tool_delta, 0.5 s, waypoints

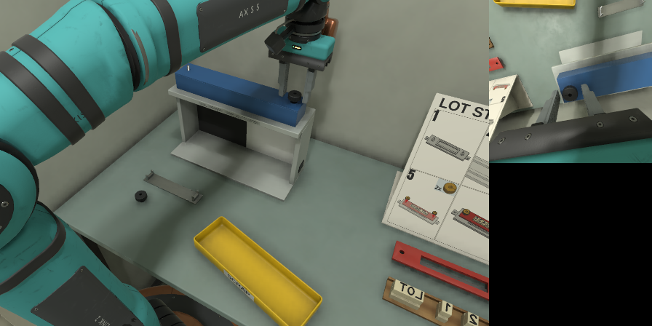R 110 373 597, 0 100 -1, -88 0 48, 42. Camera 627, 1 69 72, 100 -2 0

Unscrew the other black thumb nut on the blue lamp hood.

R500499505499500499500
